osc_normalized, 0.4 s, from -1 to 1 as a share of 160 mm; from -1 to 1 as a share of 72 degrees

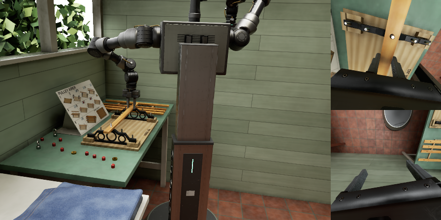R 429 -318 563, 0 0 -100, 0 100 0, 110. L 317 349 110, 0 0 -100, -27 -96 0, 31. Base. Camera -1454 262 642, 95 -8 -30, -7 -100 3

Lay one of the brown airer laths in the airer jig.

[0.000, 0.000, 0.000, 0.000, 0.000, 0.000, -1.00, 0.000, 0.000, -0.062, -0.005, -0.002, 0.005, 1.00, 0.000, 0.000, 0.000]
